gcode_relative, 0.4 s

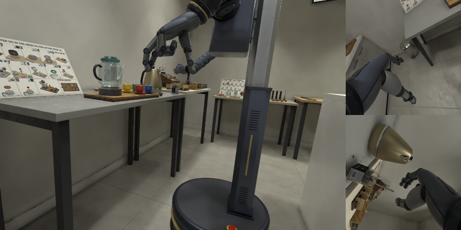R 440 -491 980, 23 -96 -14, 97 21 13, 34, tips 15 22 125, 23 71 126, 6 72 125, -10 40 66, -21 39 60. L 144 539 957, 1 0 -100, -97 -26 0, 96, tips 15 12 123, 24 -106 124, 7 -106 126, -10 -40 66, -21 -39 60. Base. Camera -37 1022 931, 32 -93 -19, -94 -33 7

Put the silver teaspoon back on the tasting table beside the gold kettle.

T1 G91 G1 X3.6 Y1.7 Z-22.0 A-14.7 B-6.2 C-0.6 S34.3
